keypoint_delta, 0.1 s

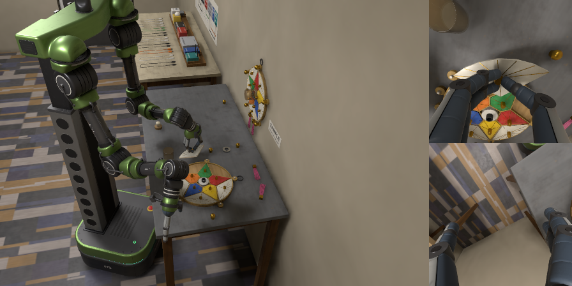R -124 1137 864, 0 100 0, 23 0 97, 126, tips 0 -75 146, 12 74 147, -12 74 147. L -66 1212 1394, 0 100 1, 89 0 46, 0, tips 0 10 144, 12 -7 146, -12 -9 146. Base. Camera 2110, 2 64 77, 100 -4 0

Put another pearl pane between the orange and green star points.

R500500500t500500500i500500500m500500500 L505513451494499496501499502t500487494i500511495m500510496 B500500500
